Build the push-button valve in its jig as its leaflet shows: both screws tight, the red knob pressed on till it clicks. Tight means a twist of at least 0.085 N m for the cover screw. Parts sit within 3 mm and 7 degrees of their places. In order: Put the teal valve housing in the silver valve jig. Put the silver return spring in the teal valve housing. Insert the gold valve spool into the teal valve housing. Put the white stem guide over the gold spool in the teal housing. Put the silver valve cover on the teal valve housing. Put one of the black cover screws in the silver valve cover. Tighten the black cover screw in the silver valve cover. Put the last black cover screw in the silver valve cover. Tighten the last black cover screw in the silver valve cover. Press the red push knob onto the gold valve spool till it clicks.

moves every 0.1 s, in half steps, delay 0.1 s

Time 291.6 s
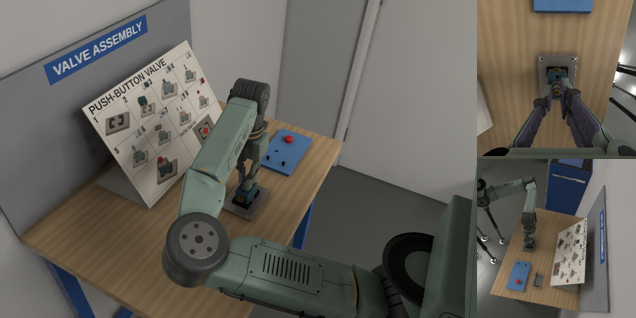C542 R511672419500600500588500453013e489626332

R499510502
R500508500
R500508500
R500508500
R500500500
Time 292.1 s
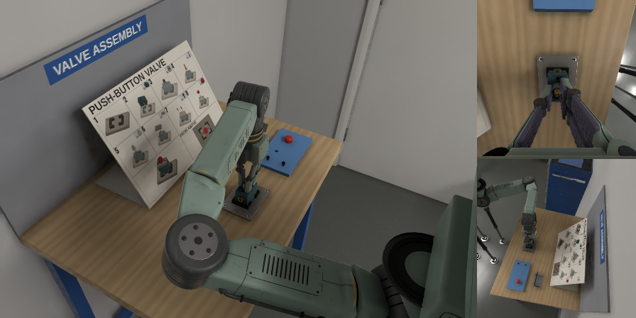C542 R511674419500600501588500453013e489627332

hold
hold
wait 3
R500500500500500500514
R500500500500500500512
hold
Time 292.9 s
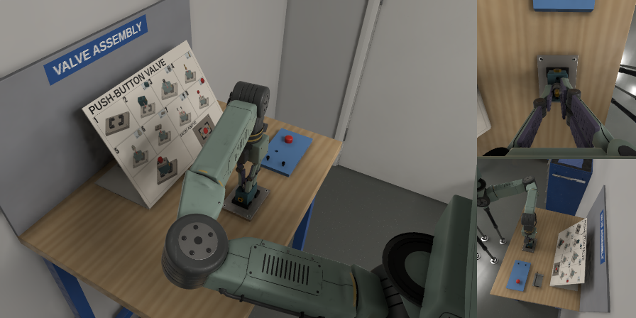C542 R511674419500600500588500453014e489627332

hold
hold
hold
R500480500
R501460496500502500500
